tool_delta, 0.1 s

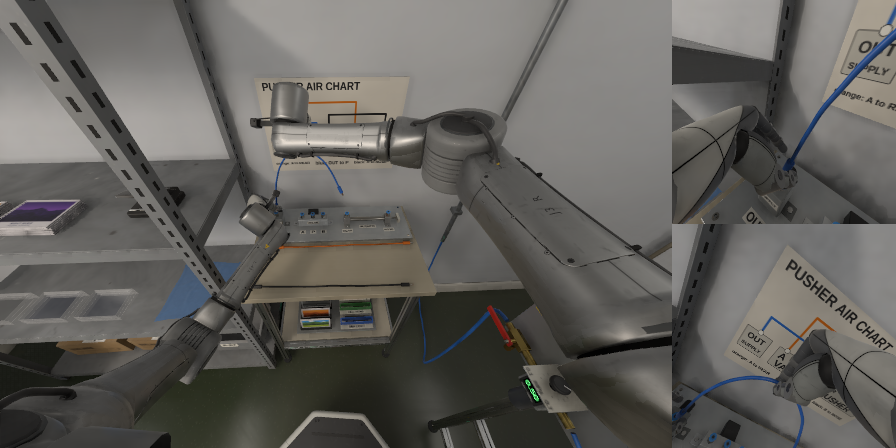R -116 322 669, -1 97 26, -1 -26 97, 0, tips 17 43 135, 18 56 136, 7 49 67, -11 46 60. L -237 547 667, 35 67 65, 83 11 -55, 19, tips 15 -26 134, 16 -75 136, 7 -47 80, -11 -44 71. Base. Head 3 44. Camera 669, 0 70 72, 100 0 0

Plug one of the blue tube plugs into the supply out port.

R499503499500500500500t501515496i502487496m500500500r500500500 L501500499501498502501t500500500i500500500m500500500r500500500 B500500500
